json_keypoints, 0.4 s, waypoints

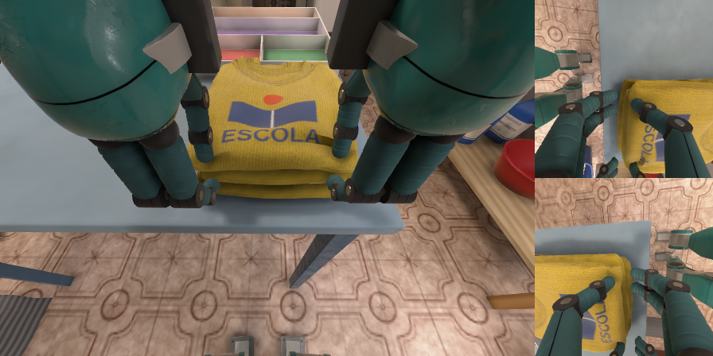R 301 -77 64, 15 -1 -99, -99 1 -15, 21, tips 0 -21 145, 12 17 146, -12 17 146. L 297 65 65, 15 0 -99, 99 -1 15, 18, tips 0 19 145, 12 -17 147, -12 -17 147. Base. Head 0 54. Camera 181 0 209, 58 0 -81, 0 -100 0
{"right": {"points": [282.4, -76.6, 183.1, 320.8, -77.6, 67.6, 280.7, -77.3, 61.4], "thumb": [0.0, -21.0, 145.2], "index": [11.5, 16.8, 146.4], "middle": [-11.5, 16.7, 146.4]}, "left": {"points": [278.7, 64.5, 183.4, 316.1, 64.4, 67.8, 278.2, 64.9, 61.9], "thumb": [0.0, 18.6, 145.2], "index": [11.5, -16.8, 146.8], "middle": [-11.5, -16.9, 146.8]}, "base": [0.0, 0.0, 0.000], "head": [-0.002, 0.950]}

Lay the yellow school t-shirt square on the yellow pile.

{"right": {"points": [280.8, -76.6, 182.1, 320.8, -77.6, 66.9, 277.4, -77.2, 60.2], "thumb": [0.0, -23.2, 145.3], "index": [11.5, 17.6, 146.4], "middle": [-11.5, 17.8, 146.4]}, "left": {"points": [278.7, 64.5, 182.5, 317.2, 64.5, 67.0, 277.0, 65.0, 60.8], "thumb": [0.0, 20.5, 145.4], "index": [11.5, -17.4, 146.8], "middle": [-11.5, -17.5, 146.8]}, "base": [0.0, 0.1, 0.000], "head": [-0.002, 0.947]}
